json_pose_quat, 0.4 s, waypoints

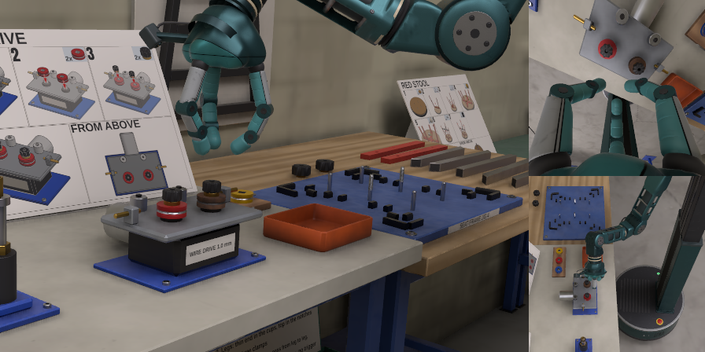R 357 342 167, 0 1 -100, 7 -100 -1, 31, tips 0 -28 152, 19 11 151, -19 11 151. Camera -408 1066 356, 67 -71 -21, -72 -70 6
{"arm": {"position": [0.357, 0.342, 0.167], "rotation": [0.005, -0.999, -0.034, -0.001], "gripper": 0.031, "thumb": [0.000, -0.028, 0.152], "index": [0.019, 0.011, 0.151], "middle": [-0.019, 0.011, 0.151]}}

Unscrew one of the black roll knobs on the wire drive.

{"arm": {"position": [0.393, 0.318, 0.150], "rotation": [0.001, -0.991, 0.134, -0.003], "gripper": 0.036, "thumb": [0.000, -0.026, 0.153], "index": [0.023, 0.013, 0.153], "middle": [-0.023, 0.013, 0.153]}}
